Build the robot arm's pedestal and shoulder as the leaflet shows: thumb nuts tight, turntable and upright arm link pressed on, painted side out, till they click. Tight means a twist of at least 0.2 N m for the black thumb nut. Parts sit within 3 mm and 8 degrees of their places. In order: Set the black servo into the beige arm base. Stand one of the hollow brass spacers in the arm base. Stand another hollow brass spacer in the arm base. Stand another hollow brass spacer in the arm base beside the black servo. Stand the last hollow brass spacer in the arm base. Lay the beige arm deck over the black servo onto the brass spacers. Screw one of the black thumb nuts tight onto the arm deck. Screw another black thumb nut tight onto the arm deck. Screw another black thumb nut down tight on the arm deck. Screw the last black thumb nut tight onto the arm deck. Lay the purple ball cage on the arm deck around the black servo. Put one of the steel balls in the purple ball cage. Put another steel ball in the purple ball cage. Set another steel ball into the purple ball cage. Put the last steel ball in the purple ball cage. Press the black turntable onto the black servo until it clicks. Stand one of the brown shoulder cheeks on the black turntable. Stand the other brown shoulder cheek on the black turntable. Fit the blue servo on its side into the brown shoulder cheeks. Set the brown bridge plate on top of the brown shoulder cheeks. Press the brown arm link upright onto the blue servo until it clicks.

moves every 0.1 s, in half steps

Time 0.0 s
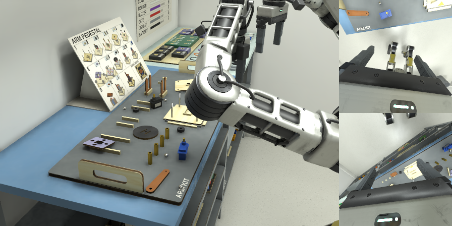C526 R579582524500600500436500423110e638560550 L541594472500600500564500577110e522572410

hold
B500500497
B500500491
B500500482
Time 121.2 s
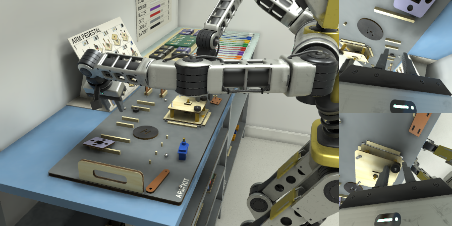C526 R534636545500600500597500523036e572541591 L460628509517585550405500531037e516579451

R500486500
R500474503
R503474515500498500500
R505480531500492500500
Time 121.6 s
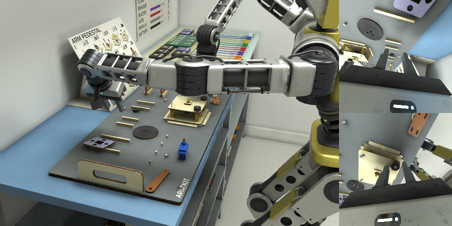C526 R534632546500600500597500524036e575539592 L460628509517585550405500531037e516579451

R508486558500474500500
R511492579500456500500
R514498591500440500500
R515502592501430498500e548538579
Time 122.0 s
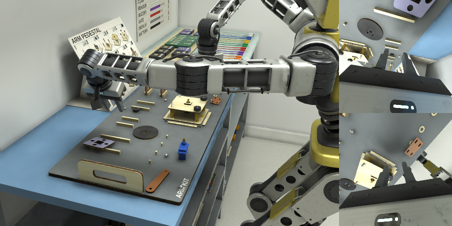C526 R536630559500600499589501545036e583541605 L460628509517585550405500531037e516579451

R514504594501426498500
R514508594500426500500e555550571
R514508594500426500500e557552565
R515510595502428501504
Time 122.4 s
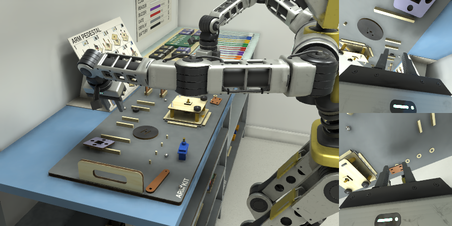C526 R539631581500600499547501588036e595551621 L460628509517585550405500531037e516579451

R514512597502428501500
R514514594501426498497
R512514593501426498500
R514514594500426500500e550540528
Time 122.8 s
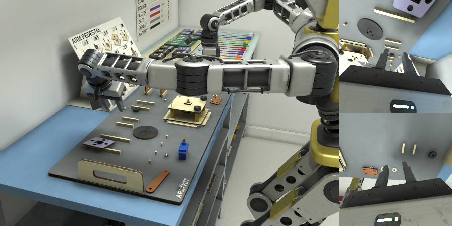C526 R542634602500600500496500600037e606559629 L460628509517585550405500531037e516579451

R514518594500426500500
R514520591500428500500
R512524587500434500500
R513526580502446501500
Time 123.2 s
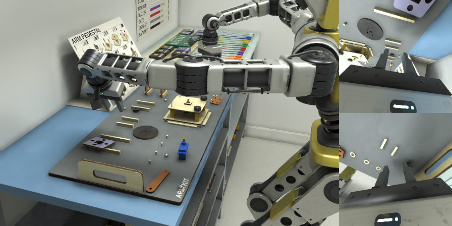C526 R545637619500600499452501588037e614566633 L460628509517585550405500531037e516579451

R509526560502466501500
R505520536501484498500
R503512518
R500504506
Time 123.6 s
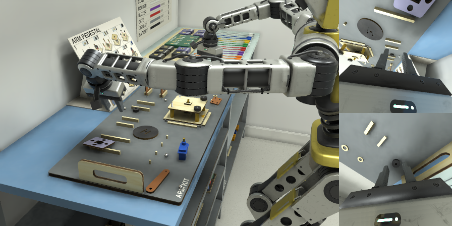C526 R547642630501600500434501575037e616568633 L460628509517585550405500531037e516579451

hold
hold
hold
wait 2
R498512499
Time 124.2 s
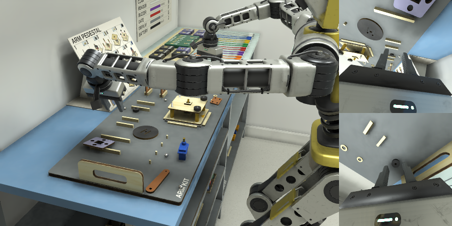C526 R546642630500600500434500575037e616568633 L460628509517585550405500531037e516579451

R496524499
R497530500
R500528500
R502518501
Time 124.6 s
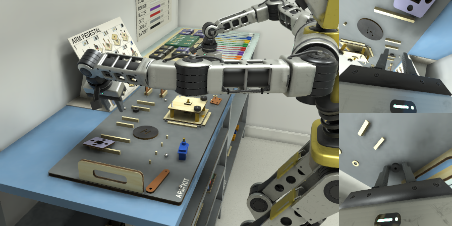C526 R546648630501600500434500575037e614570633 L460628509517585550405500531037e516579451

R502506501500500500474
R500500500
hold
hold
R500498500
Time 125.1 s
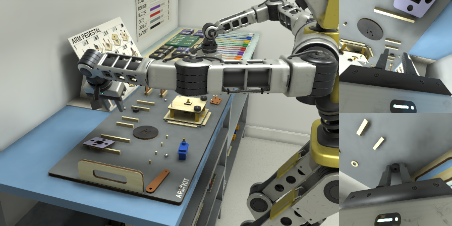C526 R546649630501600500434500575024e614571633 L460628509517585550405500531037e516579451

R498488499
R497476492502498501500
R491464477500486500500
R483458459500472500500e487478494
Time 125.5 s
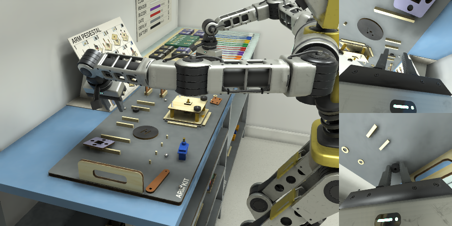C526 R545643627500600500429500570024e614569633 L460628509517585550405500531037e516579451

R475458444500452500500e474476491
R471464435500434500500e468480488
R469470431498424499500e462482486
R469474428498422499500
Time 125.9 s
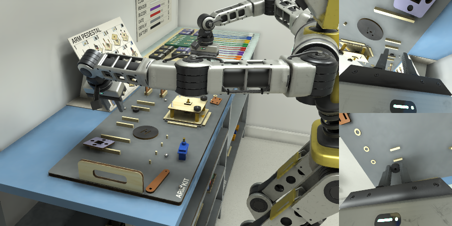C526 R539635613500600500404500529024e608564631 L460628509517585550405500531037e516579451

R469478428500424500500
R469482428500424500500
R468484427500424500500
R468484427498424499500
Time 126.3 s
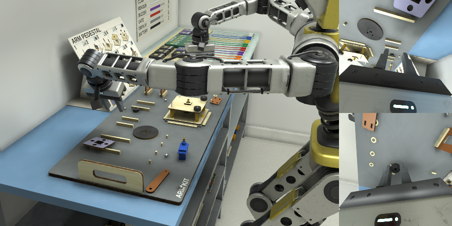C526 R532631598500600501404500473024e598562626 L460628509517585550405500531037e516579451

R469486426498424499500e451488471
R469488426499424502500
R466490426499424502500
R466492426500422500500
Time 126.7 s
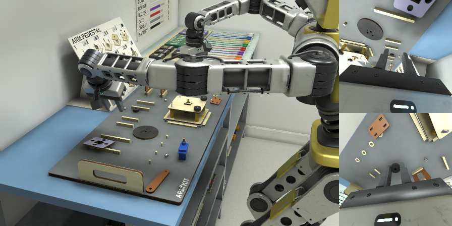C526 R525629582500600500433500425024e587561620 L460628509517585550405500531037e516579451

R468492427500422500500
R468494427500422500500
R468496427500422500500e451500452
R468498427500424500500
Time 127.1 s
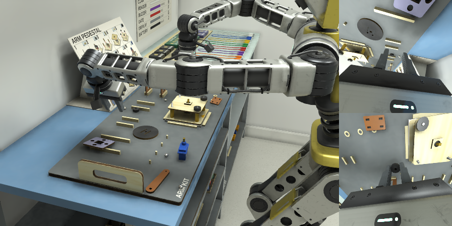C526 R518628566500600500485500401024e576562610 L460628509517585550405500531037e516579451

R469500428499434502500
R474506432500446500500
R478508449500466500500
R485510466500484500500
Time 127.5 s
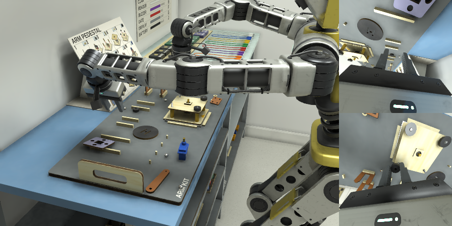C526 R513629553501600500519500402024e568564600 L460628509517585550405500531037e516579451

R492508482499496502500
R497502495
hold
hold
hold
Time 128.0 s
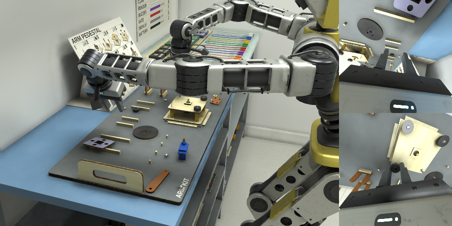C526 R512630552500600500520500402024e567564599 L460628509517585550405500531037e516579451

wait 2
R500506500
R502514501
R502516501
R500512500
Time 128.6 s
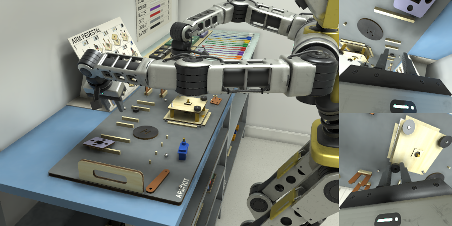C526 R512632552500600500520500402024e566565599 L460628509517585550405500531037e516579451

hold
hold
hold
R500508500
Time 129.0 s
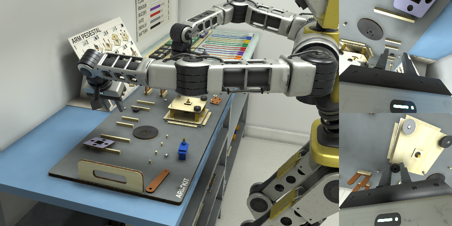C526 R512632552500600500519500402024e566566599 L460628509517585550405500531037e516579451

R500516500501504498500
R500512500501528498500
R500504500500556500500
R500498500499584502500e501488498
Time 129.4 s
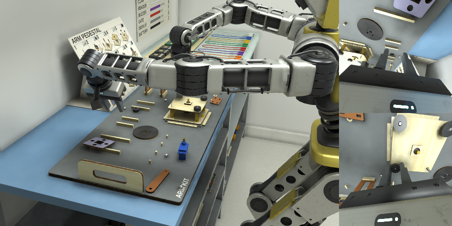C526 R512635552500600500491500400024e566567598 L460628509517585550405500531037e516579451

R500498500500602500500
R500498500500610500500
R500500500499614502500
R500500500500614500500e503484497
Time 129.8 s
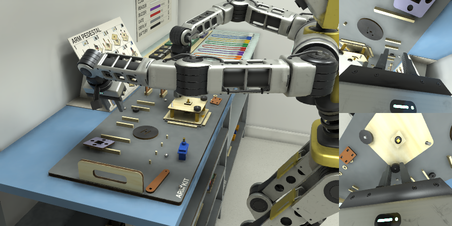C526 R512635552500600500422500438024e566564598 L460628509517585550405500531037e516579451

R500500500500614500500
R500500500502614501500
R500500500502612501500
R500500500500612500500e502482494
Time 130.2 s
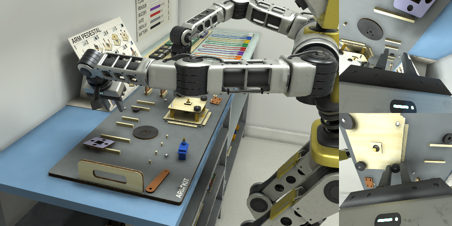C526 R512635552500600500401500516024e566561597 L460628509517585550405500531037e516579451

R500500500500614500500
R500500500502614501500
R500500500502614501500
R500500500502614501500e502478489
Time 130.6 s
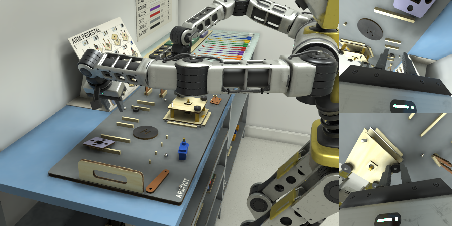C526 R512635552500600500446500584024e566558595 L460628509517585550405500531037e516579451

R500500500502614501500
R500500500502612501500
R500500500502612501500
R500500500502614501500e500476482
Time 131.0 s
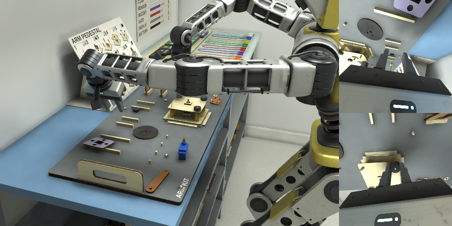C526 R512635552500600500515500599024e567554592 L460628509517585550405500531037e516579451

R500500500502614501500
R500500500502614501500
R500500500502614501500e501488490
R500500500500612500500
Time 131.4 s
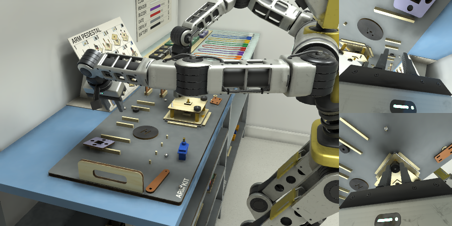C526 R512635552499600501589500546024e567550589 L460628509517585550405500531037e516579451

R500500500500612500500e500500497
R500500500500614500500
R500500500500612500500
R500500500500596500500
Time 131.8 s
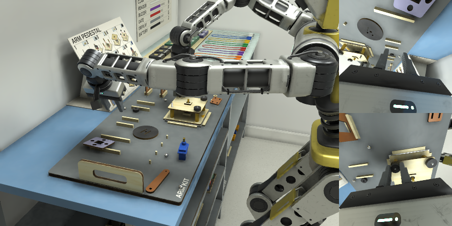C526 R512635552500600501594500467024e567548587 L460628509517585550405500531037e516579451

R500500500499570502514
R500500500499512502508
R500500500500454500500
R500500500500412500500
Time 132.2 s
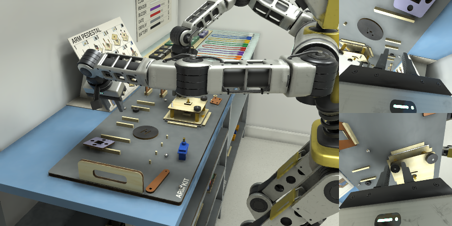C526 R512635552500600500596500471032e567548587 L460628509517585550405500531037e516579451

R500500500500390500500
R500500500500380500500
R500500503500378500500
R499500502500378500500
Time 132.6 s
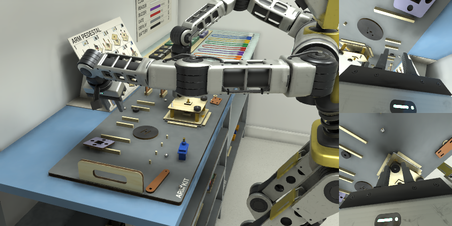C526 R512635552500600500584500555032e567553591 L460628509517585550405500531037e516579451

R500500500500378500500
R500500500501378498500
R500500500501380498500
R500500500500380500500e499516510
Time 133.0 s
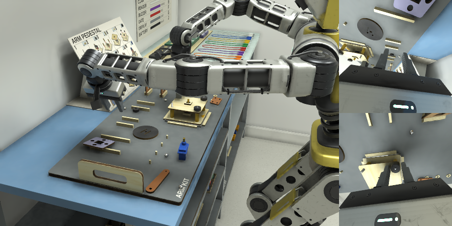C526 R512635552500600500521500598032e566558594 L460628509517585550405500531037e516579451

R500500500500378500500
R500500500500378500500
R500500500500380500500
R500500500498380499500
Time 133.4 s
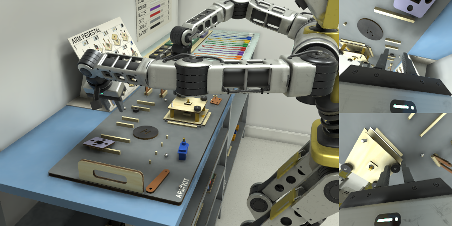C526 R512635552500600500429500570032e566561597 L460628509517585550405500531037e516579451

R500500500500378500500e499512504
R500500500500378500500
R500500500500378500500
R500500500500378500500
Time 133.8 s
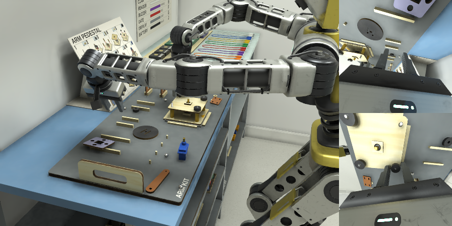C526 R512635552500600500401500488032e566564598 L460628509517585550405500531037e516579451

R500500500500378500500
R500500500501378498500e500504500
R500500500501380498500
R500500500500380500500
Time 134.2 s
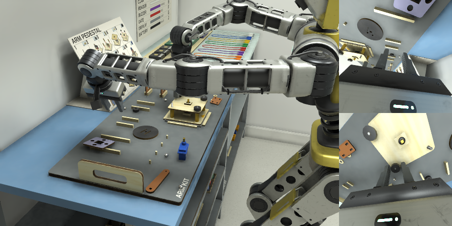C526 R512635552500600500447500415032e566566598 L460628509517585550405500531037e516579451

R500502500500378500500
R500500500500378500500
R500500500500382500500
R500500500500398500500
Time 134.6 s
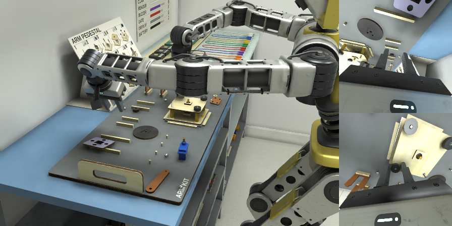C526 R512635552499600500530500405032e566569599 L460628509517585550405500531037e516579451

R500500500501420498500
R500500500501456498500
R500500500500484500500
R500500500
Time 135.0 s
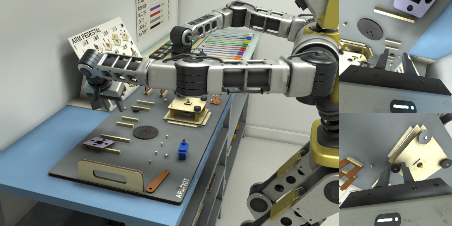C526 R512635552500600500556500417032e566570599 L460628509517585550405500531037e516579451

hold
R500500500500506500483
R500500500500530500500e500488497
R500500500500560500500
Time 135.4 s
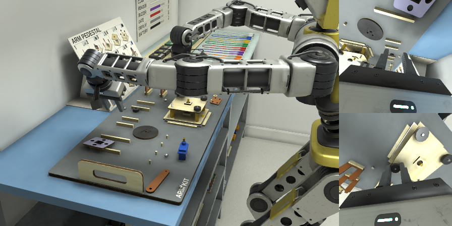C526 R512635552500600500543500410024e566569599 L460628509517585550405500531037e516579451

R500500500500590500500
R500500500500612500500
R500500500500620500500
R500500500500622500500
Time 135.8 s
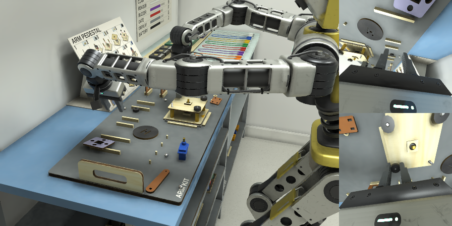C526 R512635552500600500464500407024e566568599 L460628509517585550405500531037e516579451

R500500500500622500500
R500500500500622500500e501484496
R500500500500622500500
R500500500500622500500
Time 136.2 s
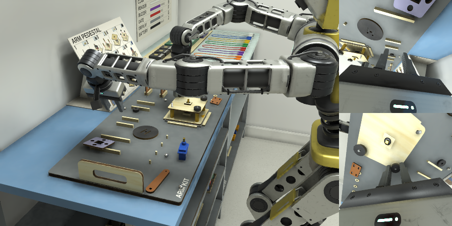C526 R512635552500600500409500459024e566565598 L460628509517585550405500531037e516579451

R500500500500620500500
R500500500500620500500
R500500500502622501500e501480493
R500502500502622501500
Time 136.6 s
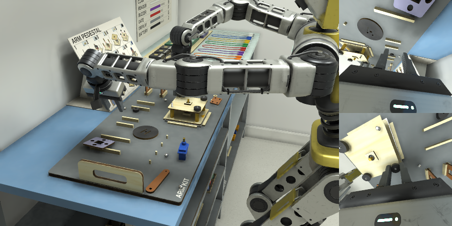C526 R512635552500600500416500555024e566563597 L460628509517585550405500531037e516579451

R500502500500622500500
R502502501500622500500
R502502501500622500500
R500502500500622500500e501480490
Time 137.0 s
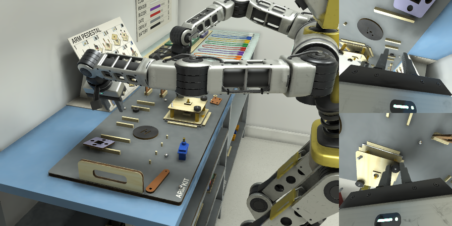C526 R512635552500600500479500598024e566560596 L460628509517585550405500531037e516579451

R500502500500622500500
R500502500500622500500
R500502500500620500500
R500502500500620500500e500478484
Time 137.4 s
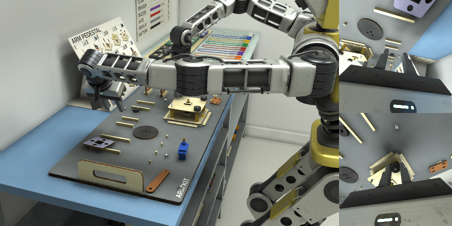C526 R512635552500600500571500570024e566556594 L460628509517585550405500531037e516579451

R500502500500622500500
R500502500500622500500
R500502500500622500500
R500502500500618500500
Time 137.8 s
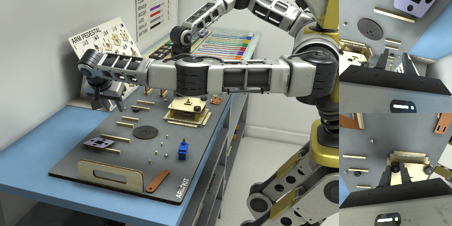C526 R512635552500600500600500499024e567551590 L460628509517585550405500531037e516579451

R500502500500602500500
R500502500500574500514
R500502500500516500507
R500500500500456500500
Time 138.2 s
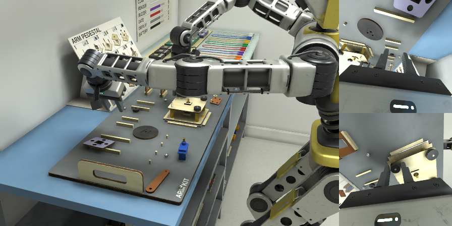C526 R512635552500600500590500456031e567548588 L460628509517585550405500531037e516579451

R500498500500412500500
R500500500500388500500
R500500500500380500500e498518514
R499500502500378500500
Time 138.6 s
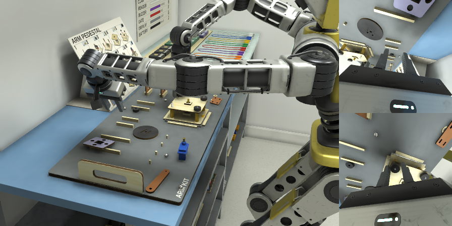C526 R512635552500600500594500535031e566552591 L460628509517585550405500531037e516579451

R499500502500378500500
R500500500500380500500
R500500500500380500500
R500500500500378500500
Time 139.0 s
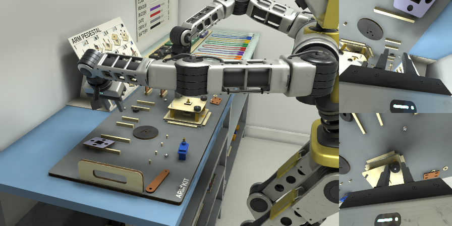C526 R512635552500600500532500595031e566557594 L460628509517585550405500531037e516579451

R500500500500378500500
R500500500500378500500e501514508
R500500500500378500500
R500500500500380500500
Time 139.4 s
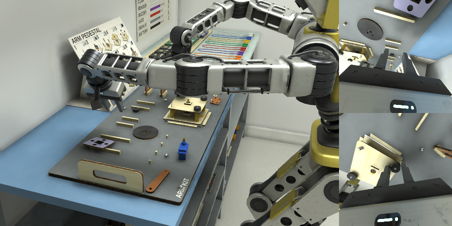C526 R512635552500600500446500584031e566560596 L460628509517585550405500531037e516579451

R500502500500380500500
R501500498500378500500
R500500500500378500500e499512504
R499500502500378500500
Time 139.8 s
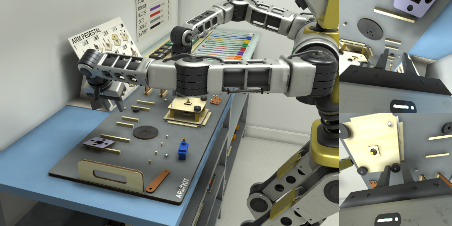C526 R512635552500600500401499511031e566564598 L460628509517585550405500531037e516579451

R500500500498378499500
R500500500500380500500
R500500500500380500500e499508502
R501502498501378498500
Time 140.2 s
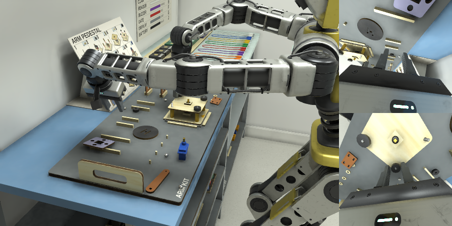C526 R512635552500600500429500429031e566567599 L460628509517585550405500531037e516579451

R498500499500378500500
R498500499500378500500
R500500500500378500500
R500500500500382500500
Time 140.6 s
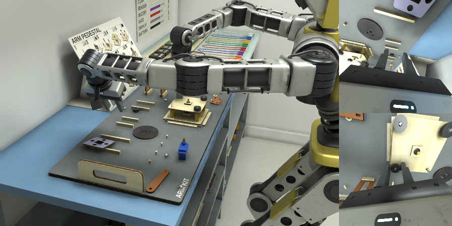C526 R512635552500600500511500401031e566569599 L460628509517585550405500531037e516579451

R502500501500398500500e498500499
R500500500500420500500
R500500500500454500500
hold
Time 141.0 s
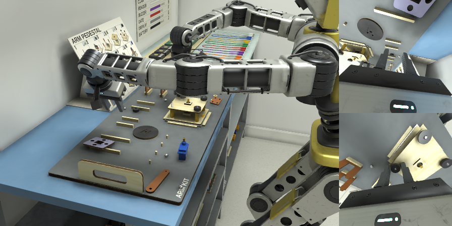C526 R512635552500600500555500417031e566570599 L460628509517585550405500531037e516579451

hold
hold
R500500500500530500483
R500500500500564500500
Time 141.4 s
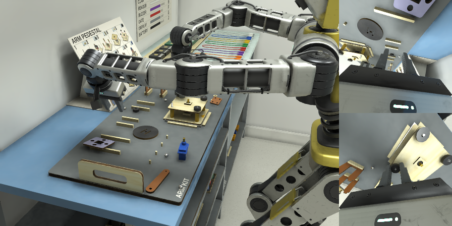C526 R512635552500600500543500410023e566570599 L460628509517585550405500531037e516579451

R500500500502592501500
R500500500500610500500
R500500500500620500500
R500500500500622500500e498484493
